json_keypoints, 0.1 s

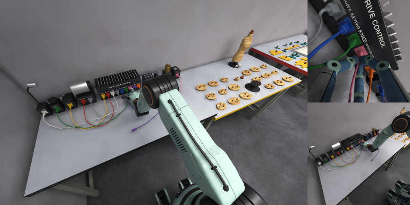R 742 90 48, 98 2 -22, 14 -84 53, 3, tips 0 -9 148, 7 6 148, -9 6 148. Base. Camera 46 181 681, 62 -24 -75, -37 -93 0
{"arm": {"points": [624.8, 87.2, 74.0, 740.3, 99.5, 42.0, 743.5, 80.4, 54.1], "thumb": [0.0, -8.6, 147.8], "index": [7.2, 5.7, 148.3], "middle": [-8.6, 6.1, 147.9]}, "base": [0.0, 0.0, 0.000]}

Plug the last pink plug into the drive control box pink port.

{"arm": {"points": [628.0, 86.9, 71.0, 744.2, 99.0, 42.0, 746.9, 82.3, 52.6], "thumb": [0.0, -2.6, 144.7], "index": [6.2, 2.7, 145.3], "middle": [-0.6, -2.9, 142.9]}}
